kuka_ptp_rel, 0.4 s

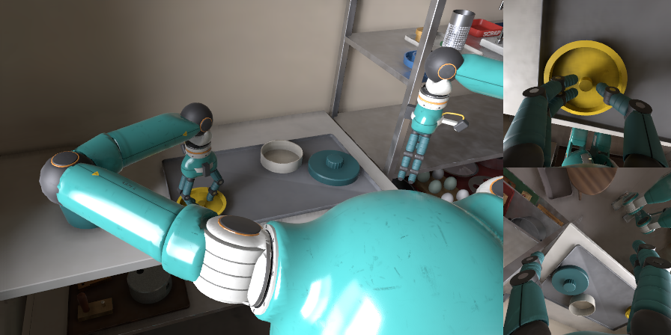R joints 105 90 -52 129 113 -100 -72, 378 -251 986, 0 0 -100, -76 64 0, 126, tips 0 -75 146, 12 74 147, -12 74 147. L joints 95 77 -65 112 -88 88 -13, 480 247 851, 0 0 -100, 34 -94 0, 26, tips 0 22 145, 12 -21 147, -12 -21 147. Torso joints 384. Base. Camera -294 301 1534, 78 -18 -60, -21 -98 2

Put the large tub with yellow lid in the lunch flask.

L: PTP_REL {A1 -0.77, A2 -0.28, A3 -0.33, A4 -0.06, A5 -0.81, A6 -0.75, A7 0.01}
L: GRIP(26.6)
